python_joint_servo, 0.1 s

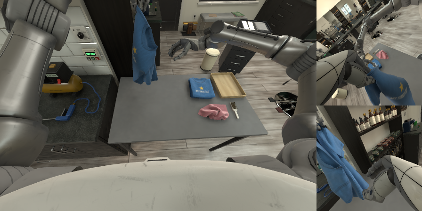R joints 69 62 -66 93 130 -35 18, 696 -122 318, -32 76 -57, 92 39 0, 40, tips 15 26 133, 25 80 135, 6 83 135, -12 84 131. L joints 92 30 -32 59 104 -105 -46, 700 46 523, 0 0 -100, 26 97 0, 0, tips 17 -44 135, 24 -56 136, 8 -55 136, -11 -52 132. Torso joints 816. Base. Camera 127 -5 680, 54 -3 -84, -5 -100 0
right.servo_j([1.212, 1.079, -1.154, 1.622, 2.270, -0.604, 0.322])
right.gripper.move(0.040)
right.move_thumb(0.015, 0.026, 0.133)
right.move_index(0.025, 0.080, 0.135)
right.move_middle(0.006, 0.083, 0.135)
right.move_ring(-0.012, 0.084, 0.131)
left.servo_j([1.610, 0.518, -0.565, 1.028, 1.820, -1.839, -0.808])
left.gripper.move(0.000)
left.move_thumb(0.017, -0.044, 0.135)
left.move_index(0.024, -0.056, 0.136)
left.move_middle(0.008, -0.055, 0.136)
left.move_ring(-0.011, -0.052, 0.132)
torso.move(0.816)
base.move(0.000, 0.000, 0.000)

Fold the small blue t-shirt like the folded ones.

right.servo_j([1.214, 1.018, -1.114, 1.562, 2.284, -0.685, 0.269])
right.gripper.move(0.037)
right.move_thumb(0.014, 0.024, 0.133)
right.move_index(0.025, 0.080, 0.134)
right.move_middle(0.006, 0.081, 0.135)
right.move_ring(-0.012, 0.083, 0.131)
left.servo_j([1.610, 0.518, -0.564, 1.027, 1.820, -1.840, -0.808])
left.move_thumb(0.020, -0.069, 0.125)
left.move_index(0.022, -0.040, 0.130)
left.move_middle(0.006, -0.046, 0.132)
